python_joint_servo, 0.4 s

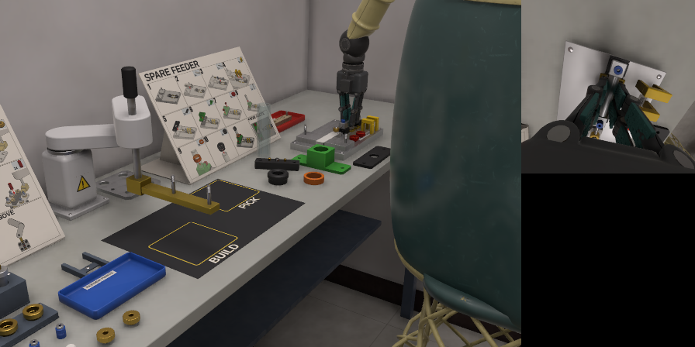R joints 144 39 -23 104 -30 -30 -104, 582 -654 903, 0 -1 -100, -100 3 0, 15. Torso joints 685. Base. Camera -132 960 1449, 50 -78 -38, -84 -54 0
arm.servo_j([2.516, 0.678, -0.395, 1.810, -0.519, -0.522, -1.817])
arm.gripper.move(0.015)
torso.move(0.685)
base.move(0.000, 0.000, 0.000)

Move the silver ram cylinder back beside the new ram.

arm.servo_j([2.512, 0.683, -0.391, 1.807, -0.520, -0.528, -1.822])
arm.gripper.move(0.032)
